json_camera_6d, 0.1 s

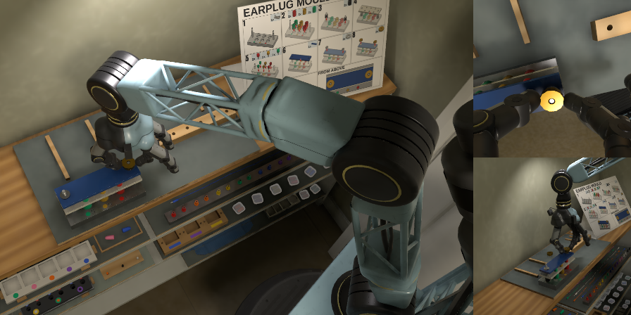R -236 8 1118, -12 50 86, 97 -14 22, 26, tips 0 -26 175, 30 94 176, 0 23 177, -30 95 176. Camera 1108, 12 -49 -86
{"arm": {"position": [-0.236, 0.008, 1.118], "rotation": [-0.228, -0.857, 0.462, 0.966, -0.139, 0.218], "gripper": 0.026, "thumb": [0.000, -0.026, 0.175], "index": [0.030, 0.094, 0.176], "middle": [0.000, 0.023, 0.177], "ring": [-0.030, 0.095, 0.176]}}

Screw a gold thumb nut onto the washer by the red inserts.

{"arm": {"position": [-0.236, 0.007, 1.118], "rotation": [-0.230, -0.857, 0.461, 0.965, -0.141, 0.219], "gripper": 0.034, "thumb": [0.000, -0.030, 0.175], "index": [0.030, 0.096, 0.175], "middle": [0.000, 0.027, 0.177], "ring": [-0.030, 0.097, 0.175]}}
